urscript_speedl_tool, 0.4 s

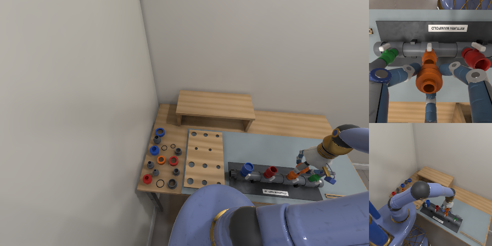R 503 661 272, 1 100 1, -81 0 58, 34, tips 0 -26 145, 20 12 145, -22 14 145. Base. Camera 842, 0 79 62, 100 0 0

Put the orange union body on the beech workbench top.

speedl(in_tool([0.005, 0.019, -0.046, 0.00, 0.00, 0.00]), a=5)
rq_move(221)
set_thumb([0.000, 0.000, 0.000])
set_index([0.000, 0.000, 0.000])
set_middle([0.000, 0.000, 0.000])
set_base([0.000, 0.000, 0.000])
